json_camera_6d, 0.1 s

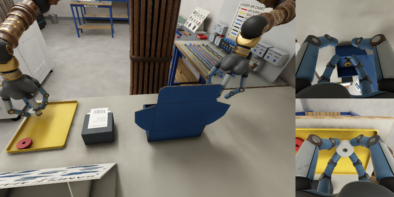R -528 54 659, -6 77 64, 58 -50 65, 42, tips 0 -31 178, 32 1 178, 0 30 178, -29 0 178. L 342 -31 675, -21 84 50, 82 43 -38, 55, tips 0 37 179, 37 0 179, 0 -37 179, -37 0 179. Base. Camera 549, 6 -76 -64
{"right": {"position": [-0.528, 0.054, 0.659], "rotation": [-0.813, -0.407, 0.416, 0.579, -0.496, 0.647], "gripper": 0.042, "thumb": [0.000, -0.031, 0.178], "index": [0.032, 0.001, 0.178], "middle": [0.000, 0.030, 0.178], "ring": [-0.029, 0.000, 0.178]}, "left": {"position": [0.342, -0.031, 0.675], "rotation": [0.538, -0.332, 0.775, 0.817, 0.432, -0.382], "gripper": 0.055, "thumb": [0.000, 0.037, 0.179], "index": [0.037, 0.000, 0.179], "middle": [0.000, -0.037, 0.179], "ring": [-0.037, 0.000, 0.179]}, "base": [0.000, 0.000, 0.000]}

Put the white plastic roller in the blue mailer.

{"right": {"position": [-0.527, 0.048, 0.656], "rotation": [-0.813, -0.408, 0.415, 0.579, -0.503, 0.641], "gripper": 0.027, "thumb": [0.000, -0.015, 0.171], "index": [0.008, -0.001, 0.167], "middle": [0.000, 0.008, 0.167], "ring": [-0.009, 0.000, 0.168]}, "left": {"position": [0.342, -0.031, 0.675], "rotation": [0.538, -0.331, 0.775, 0.817, 0.433, -0.381], "gripper": 0.055, "thumb": [0.000, 0.038, 0.179], "index": [0.037, 0.000, 0.179], "middle": [0.000, -0.037, 0.179], "ring": [-0.037, 0.000, 0.179]}, "base": [0.000, 0.000, 0.000]}
